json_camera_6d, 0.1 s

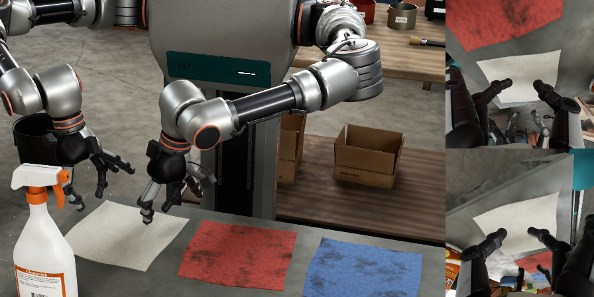R -265 96 1490, 20 91 36, 56 -41 72, 35, tips 0 -32 144, 23 102 129, 0 21 145, -23 102 129. L -122 118 1427, -23 82 52, -56 32 -76, 36, tips 0 33 144, 23 -99 133, 0 -20 145, -23 -99 133. Camera 1604, 1 -89 -45
{"right": {"position": [-0.265, 0.096, 1.490], "rotation": [-0.803, -0.060, 0.592, 0.561, -0.409, 0.719], "gripper": 0.035, "thumb": [0.000, -0.032, 0.144], "index": [0.023, 0.102, 0.129], "middle": [0.000, 0.021, 0.145], "ring": [-0.023, 0.102, 0.129]}, "left": {"position": [-0.122, 0.118, 1.427], "rotation": [0.794, 0.467, -0.389, -0.562, 0.319, -0.763], "gripper": 0.036, "thumb": [0.000, 0.033, 0.144], "index": [0.023, -0.099, 0.133], "middle": [0.000, -0.020, 0.145], "ring": [-0.023, -0.099, 0.133]}}

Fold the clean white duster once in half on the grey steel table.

{"right": {"position": [-0.264, 0.107, 1.490], "rotation": [-0.869, 0.029, 0.494, 0.439, -0.412, 0.798], "gripper": 0.038, "thumb": [0.000, -0.030, 0.145], "index": [0.023, 0.103, 0.129], "middle": [0.000, 0.028, 0.147], "ring": [-0.023, 0.103, 0.129]}, "left": {"position": [-0.129, 0.132, 1.439], "rotation": [0.858, 0.442, -0.261, -0.441, 0.376, -0.815], "gripper": 0.034, "thumb": [0.000, 0.029, 0.144], "index": [0.023, -0.103, 0.129], "middle": [0.000, -0.019, 0.145], "ring": [-0.023, -0.103, 0.129]}}
